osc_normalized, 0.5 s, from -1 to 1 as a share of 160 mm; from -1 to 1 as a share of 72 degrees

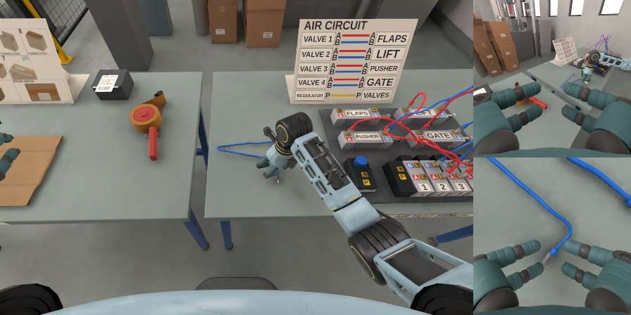R 490 -127 844, 8 5 -100, 54 -84 0, 27, tips 19 -22 109, 19 22 109, -19 20 109, -19 -20 109. L 374 401 1164, 67 -71 -21, -73 -68 1, 26, tips 19 21 109, 19 -21 109, -19 -21 109, -19 21 109. Base. Head 0 57. Camera 123 2 1478, 54 0 -84, 0 -100 0

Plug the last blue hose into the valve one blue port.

[0.003, -0.004, 0.012, 0.000, 0.000, -0.028, 0.53, 0.000, 0.000, 0.000, 0.000, -0.008, -0.001, 0.000, 0.000, 0.000, 0.000, 0.000, 0.000, 0.000, 0.000, 0.000, 0.000, 0.000, 0.000, 0.52, 0.000, 0.000, 0.000, 0.000, 0.000, 0.000, 0.000, 0.000, 0.000, 0.000, 0.000, 0.000, 0.000, 0.000, 0.000, 0.000, 0.000]
